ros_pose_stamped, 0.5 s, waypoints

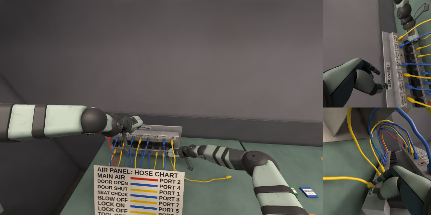R 556 -9 889, 31 14 -94, -2 99 14, 0, tips 14 28 104, 14 45 105, 6 38 53, -8 36 47. L 497 180 1202, 35 32 -88, -77 63 -8, 17, tips 12 -19 105, 13 -60 105, 5 -36 62, -8 -34 55. Base. Camera 143 10 1596, 81 9 -58, 11 -99 0
right_pose: {position: {x: 0.5557, y: -0.0088, z: 0.8886}, orientation: {x: 0.002, y: 0.985, z: 0.072, w: 0.159}}
right_gripper: {position: 0.0002}
right_thumb: {thumb_x: 0.0140, thumb_y: 0.0283, thumb_z: 0.1039}
right_index: {index_x: 0.0143, index_y: 0.0448, index_z: 0.1054}
right_middle: {middle_x: 0.0056, middle_y: 0.0376, middle_z: 0.0529}
right_ring: {ring_x: -0.0082, ring_y: 0.0358, ring_z: 0.0472}
left_pose: {position: {x: 0.4973, y: 0.1799, z: 1.2017}, orientation: {x: -0.423, y: 0.872, z: 0.070, w: 0.235}}
left_gripper: {position: 0.0170}
left_thumb: {thumb_x: 0.0125, thumb_y: -0.0187, thumb_z: 0.1047}
left_index: {index_x: 0.0125, index_y: -0.0601, index_z: 0.1054}
left_middle: {middle_x: 0.0051, middle_y: -0.0364, middle_z: 0.0621}
left_ring: {ring_x: -0.0083, ring_y: -0.0337, ring_z: 0.0551}
base: {forward: 0.0000, left: 0.0000, turn_left: 0.000}

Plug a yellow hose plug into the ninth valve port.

right_pose: {position: {x: 0.5558, y: -0.0081, z: 0.8938}, orientation: {x: -0.008, y: 0.977, z: 0.071, w: 0.199}}
right_gripper: {position: 0.0004}
right_thumb: {thumb_x: 0.0149, thumb_y: 0.0384, thumb_z: 0.1008}
right_index: {index_x: 0.0156, index_y: 0.0351, index_z: 0.1015}
right_middle: {middle_x: 0.0056, middle_y: 0.0376, middle_z: 0.0528}
right_ring: {ring_x: -0.0082, ring_y: 0.0358, ring_z: 0.0471}
left_pose: {position: {x: 0.4975, y: 0.1800, z: 1.2016}, orientation: {x: -0.423, y: 0.872, z: 0.071, w: 0.235}}
left_gripper: {position: 0.0175}
left_thumb: {thumb_x: 0.0122, thumb_y: -0.0185, thumb_z: 0.1048}
left_middle: {middle_x: 0.0050, middle_y: -0.0362, middle_z: 0.0628}
left_ring: {ring_x: -0.0085, ring_y: -0.0338, ring_z: 0.0543}
base: {forward: -0.0001, left: 0.0000, turn_left: 0.000}
